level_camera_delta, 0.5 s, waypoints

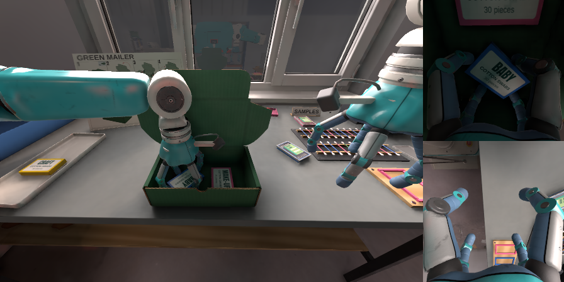R 235 166 175, 1 100 0, 72 -1 70, 97, tips 0 -55 123, 55 0 123, 0 55 123, -55 0 123. L -71 286 245, 0 100 0, 71 -1 -70, 55, tips 0 43 123, 45 0 123, 0 -25 120, -47 0 123. Base. Head 0 35. Camera 1042, 0 57 82, 100 0 0

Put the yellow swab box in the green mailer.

R500500500500500500501t500500500i500500500m500500500r500500500 L500500500500500500540t500511500i510500500m500472503r492500500 B500500500
